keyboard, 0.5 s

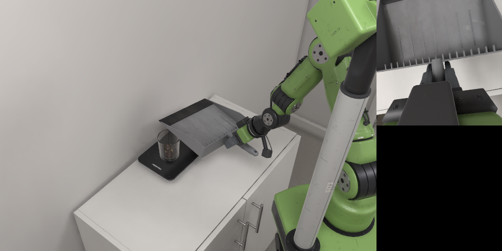R 144 985 988, -51 79 33, 69 16 70, 26. Camera 1128, 0 68 74, 100 0 0

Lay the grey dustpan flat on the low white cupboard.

> d70 f58 w75 e7 l10 x26
